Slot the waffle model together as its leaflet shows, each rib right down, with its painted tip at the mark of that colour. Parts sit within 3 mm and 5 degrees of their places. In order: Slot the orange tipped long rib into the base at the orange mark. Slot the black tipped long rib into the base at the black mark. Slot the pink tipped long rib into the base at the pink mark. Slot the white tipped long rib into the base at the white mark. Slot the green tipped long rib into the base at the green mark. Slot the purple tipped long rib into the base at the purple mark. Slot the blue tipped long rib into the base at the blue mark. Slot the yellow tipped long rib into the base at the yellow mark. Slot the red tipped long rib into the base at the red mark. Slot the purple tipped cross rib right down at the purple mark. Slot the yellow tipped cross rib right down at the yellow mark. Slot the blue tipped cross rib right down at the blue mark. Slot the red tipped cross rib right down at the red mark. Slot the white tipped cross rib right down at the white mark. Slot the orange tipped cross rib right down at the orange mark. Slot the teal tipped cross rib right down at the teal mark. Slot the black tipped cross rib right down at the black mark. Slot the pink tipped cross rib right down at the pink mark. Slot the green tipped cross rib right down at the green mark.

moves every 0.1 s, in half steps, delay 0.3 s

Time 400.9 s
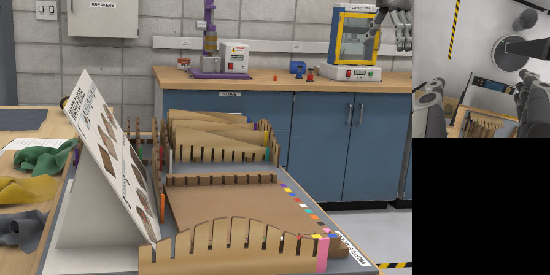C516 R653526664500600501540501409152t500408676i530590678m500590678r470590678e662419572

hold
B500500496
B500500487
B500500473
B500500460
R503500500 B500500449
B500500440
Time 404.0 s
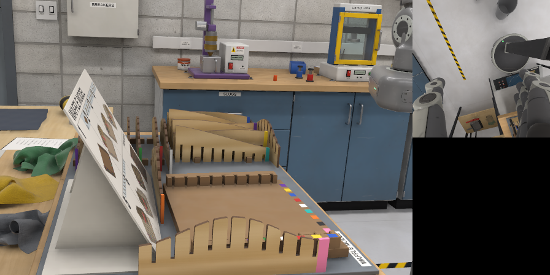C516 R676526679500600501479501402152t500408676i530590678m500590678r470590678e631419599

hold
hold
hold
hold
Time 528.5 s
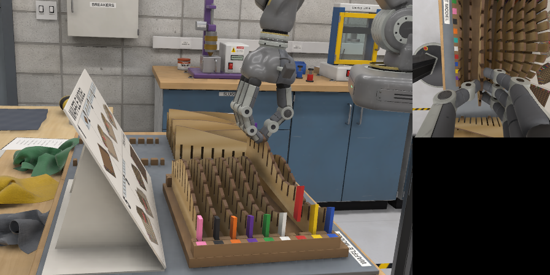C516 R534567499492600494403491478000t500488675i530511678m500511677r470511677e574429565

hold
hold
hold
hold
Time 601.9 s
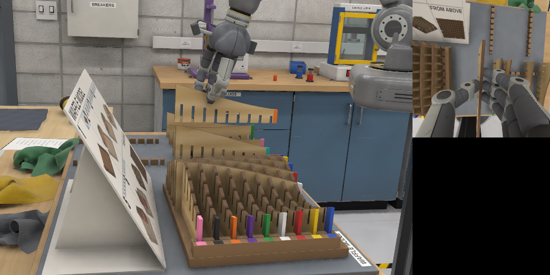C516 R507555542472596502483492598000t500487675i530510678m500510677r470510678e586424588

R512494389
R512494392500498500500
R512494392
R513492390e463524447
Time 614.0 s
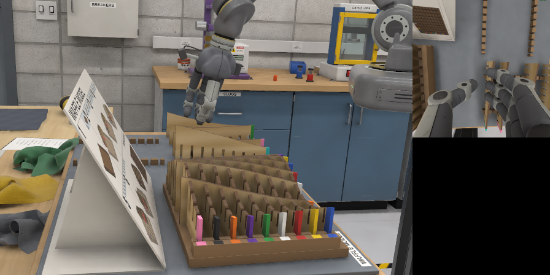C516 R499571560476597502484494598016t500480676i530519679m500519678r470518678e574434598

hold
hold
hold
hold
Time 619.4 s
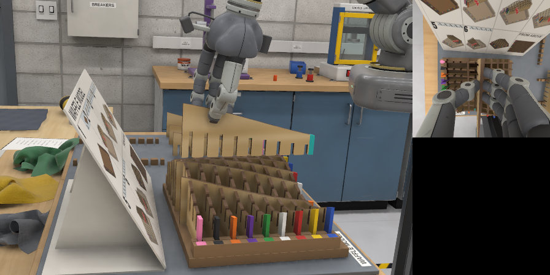C516 R507549467479598505481490598000t500487675i530510678m500510678r470510678e559445547

R500498500
hold
hold
hold
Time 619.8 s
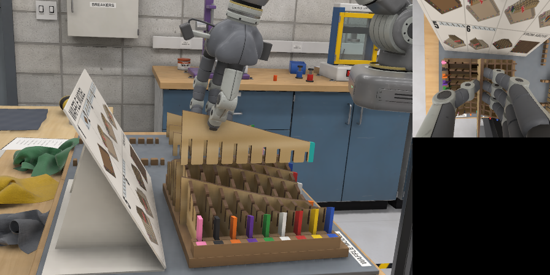C516 R507551466478597505481491598000t500487675i530509678m500510678r470510678e558446547

R500506500501500501500
R499516499
R497536497503500500500
R497552500
R499554501
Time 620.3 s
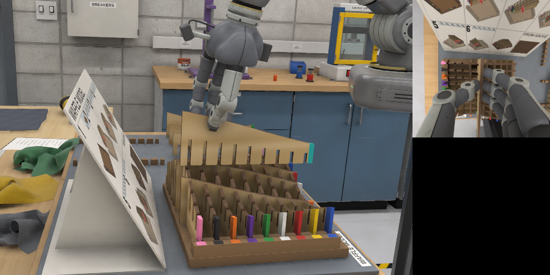C516 R507553466478597505481490598000t500487675i530510678m500510678r470510678e558446546

R500546503
R500532503e484518501
R499522501e489514502
R499522501
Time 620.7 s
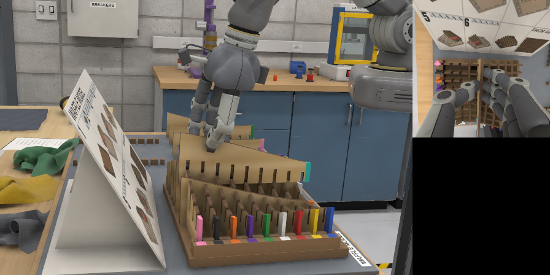C516 R507564466478597507481489598000t500487675i530510678m500510678r470510678e555451543

R500526500
R501526499
R500524500
R500514500
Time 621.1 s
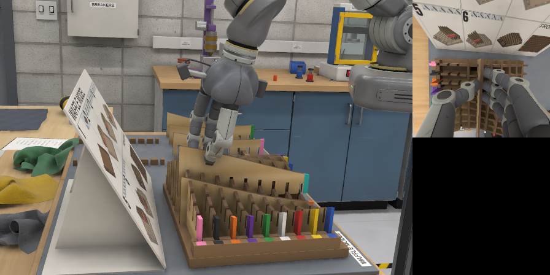C516 R506569466478597506481489598000t500487675i530510678m500510678r470510678e552454543

hold
hold
Rt500521490i500488495m500489495r500489495
Rt500507497i500496498m500496498r500496498
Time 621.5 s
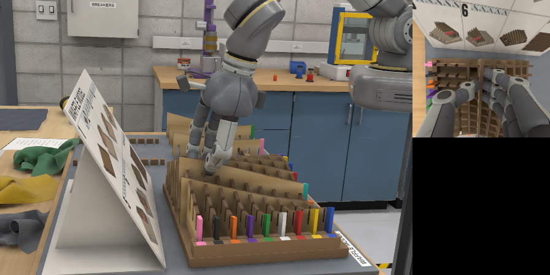C516 R506573466478597506481489598000t500487675i530510678m500510678r470511678e552455542

Rt500499500i500501500m500501500r500501500
Rt500498500i500502500m500502500r500502500
Rt500497500i500503500m500503500r500503500
Rt500497500i500503500m500503500r500503500
hold
Rt500499500i500503500m500502500r500502500
Rm500502500
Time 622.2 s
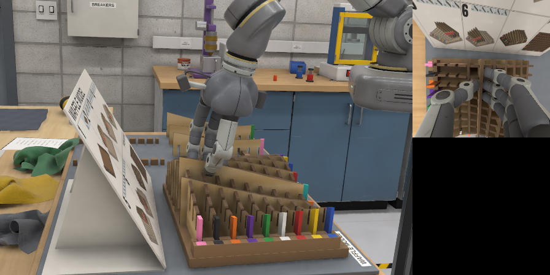C516 R506573466478597506481489598006t500484676i530513678m500513678r470513678e552455542

Rr500501500
Rt500499500
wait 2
R500466500
R500438500
R500452500
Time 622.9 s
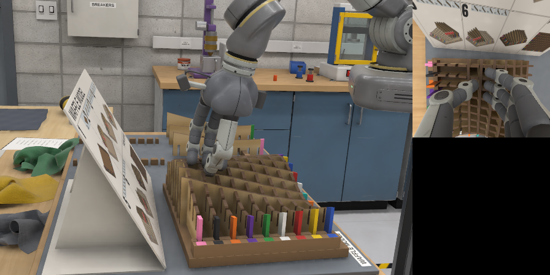C516 R506573466478597506481489598011t500482676i530516678m500516678r470516678e552455542

hold
hold
R500500500
R501498501
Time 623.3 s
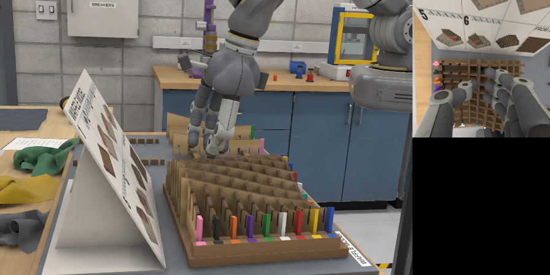C516 R506564466478597506481489598011t500482676i530516678m500516678r470516678e554451544

hold
hold
hold
R504500496496500501500t500505500i500495500m500495500r500495500
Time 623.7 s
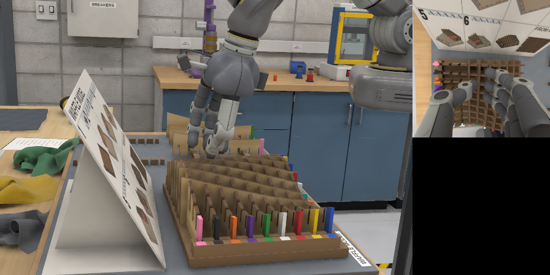C516 R506564466478597506481489598011t500482676i530516678m500516678r470516678e554451544

R509502489494498503500
R509504489494498503500i500495500m500495500r500495500
R508504490496498501500t500505500i500494500m500495500r500495500
R504502496t500505500i500495500m500495500r500495500
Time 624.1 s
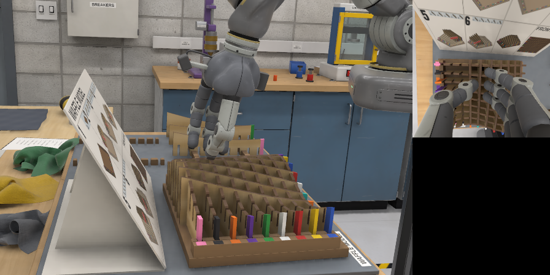C516 R507564465477597504481491598006t500484676i530513678m500513678r470513678e555451544

R503502497499500501500t500505500
R501508499t500506497i500496498m500496498r500496498
R500516500t500516492i500491496m500490496r500491496e490510501
R501518501t500525486i500486494m500484493r500486494
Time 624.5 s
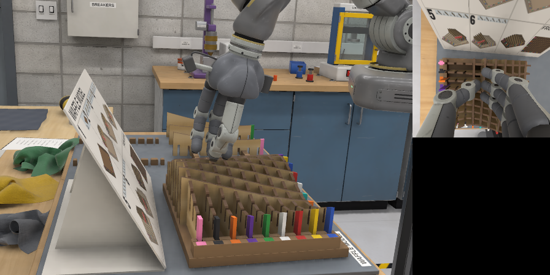C516 R508565464476597502480493598000t500489676i530507678m500509679r470508678e555451544

R500516503t500527485i500487494m500482492r500487494
R501514501
R503514500t500517491i500499500m500483494r500499500
R501514499t500512493i500504502m500484494r500504502
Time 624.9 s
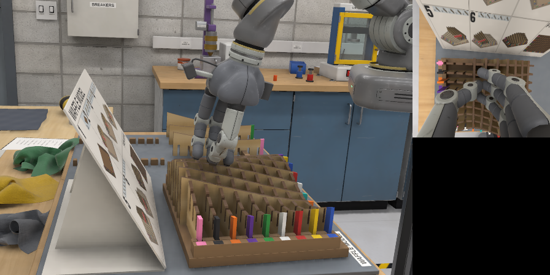C516 R508568464476597502480493598000t500494674i530498674m500511679r470498674e553452544

R501514499t500511495i500505503m500485495r500506503
R500514500t500508496i500506503m500486496r500506503
R499512501t500511494i500502501m500485494r500502501
R499508501t500508495i500503501m500487495r500502501
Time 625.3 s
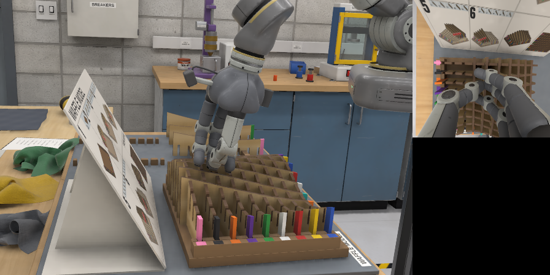C516 R508572463476597502480493598000t500496674i530496673m500512679r470496673e552454543

Rt500508496m500488496
Rt500512494i500500499m500486495r500499500
Rt500517491i500496499m500483494r500497499
Ri500496499
Rt500514492i500499499m500485494r500499499
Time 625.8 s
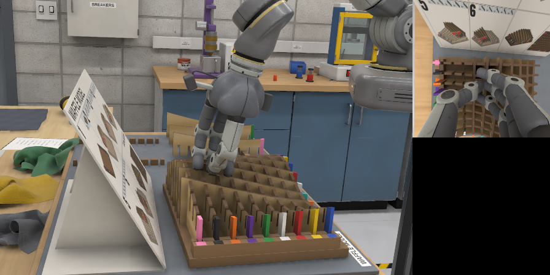C516 R508573463475597502480493598000t500494674i530500675m500512679r470499675e552454542

Rt500507497i500504502m500488497r500504502
Rt500506497m500488496
Rt500511495i500502501m500486495r500501501
Rt500504498i500503501m500491497r500503501
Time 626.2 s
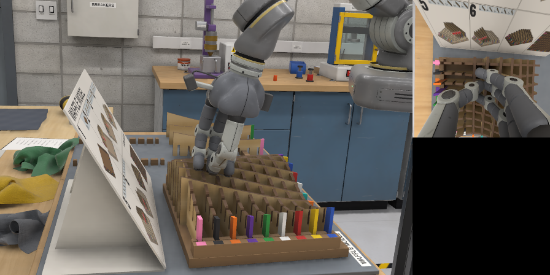C516 R508573463475597502480493598000t500495674i530496674m500512679r470497674e552454542

hold
Rt500505497i500502500m500490496r500502500
Rt500511495i500498499m500488495r500498499
Rt500515493i500495498m500485494r500495498
Rt500518490i500494497m500483493r500494497
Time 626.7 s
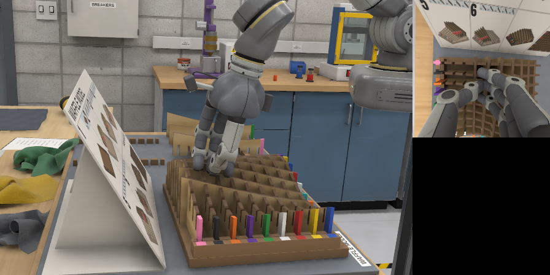C516 R509573463476597501480493598000t500494674i530501676m500511680r470502676e552455542

Rt500512494i500498499m500486494r500498499
Rt500507496i500503501m500489495r500503501
Rt500509496i500503502m500487495r500503502
Rt500511494i500501500m500486494r500501500
Rt500515492i500497499m500484494r500497499
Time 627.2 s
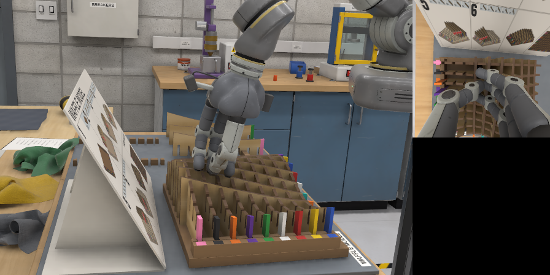C516 R509573463476597501480494598000t500496674i530497673m500512680r470497674e552455542

Rt500513493i500498499m500485494r500498499
Rt500516492i500497499m500483494r500497499
Rt500513493i500499500m500485494r500499500
Rt500512494i500500501r500501500
